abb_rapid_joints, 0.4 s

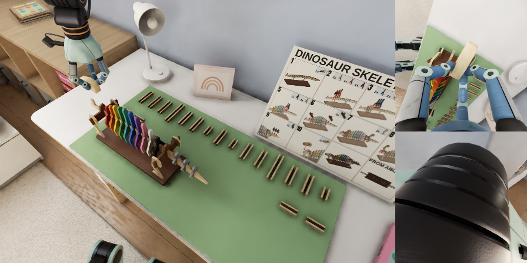R joints -19 29 89 3 52 36, 488 201 179, -3 9 -100, 95 -31 -6, 13, tips 0 -22 146, 6 8 143, -6 8 143. Torso joints 168. Base. Camera 69 -253 600, 60 18 -78, 29 -96 0
MoveAbsJ [-19.2,29.1,88.6,2.7,51.8,35.6], vmax, fine, tool0;
g_MoveTo 12.5;
Set_thumb [0.0,-22.2,146.4];
Set_index [6.3,8.3,142.9];
Set_middle [-5.7,8.3,143.4];
Set_torso [167.9];
Set_base [0.0,0.0,0.0];

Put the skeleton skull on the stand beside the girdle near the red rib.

MoveAbsJ [-20.9,27.8,93.5,2.8,48.3,37.1], vmax, fine, tool0;
g_MoveTo 0.0;
Set_thumb [0.0,-6.1,139.3];
Set_index [-2.8,-1.4,136.1];
Set_middle [4.7,-2.5,135.0];
Set_base [0.0,-0.1,0.0];
